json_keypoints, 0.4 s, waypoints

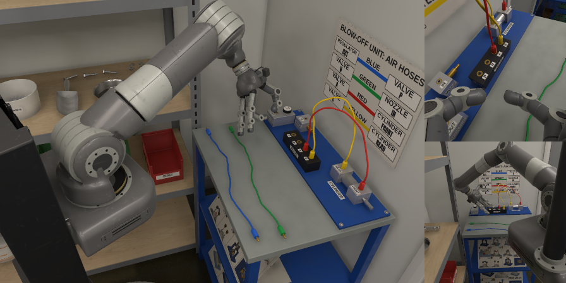R 712 51 130, 14 -69 -71, -99 -7 -12, 26, tips 0 -26 158, 30 124 157, 0 23 160, -30 124 157. Base. Camera -124 -590 870, 51 58 -64, 75 -66 1
{"arm": {"points": [695.2, 133.8, 215.3, 734.6, 52.8, 132.7, 688.8, 49.5, 127.0], "thumb": [0.0, -26.1, 157.8], "index": [30.3, 124.0, 156.9], "middle": [0.0, 23.5, 160.2], "ring": [-30.3, 124.4, 157.2]}, "base": [0.0, 0.0, 0.000]}

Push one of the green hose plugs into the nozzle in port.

{"arm": {"points": [684.0, 175.8, 229.7, 707.6, 126.5, 120.3, 662.3, 135.0, 116.5], "thumb": [0.0, -26.0, 157.9], "index": [30.3, 124.0, 156.8], "middle": [0.0, 24.3, 160.3], "ring": [-30.3, 124.1, 157.9]}}
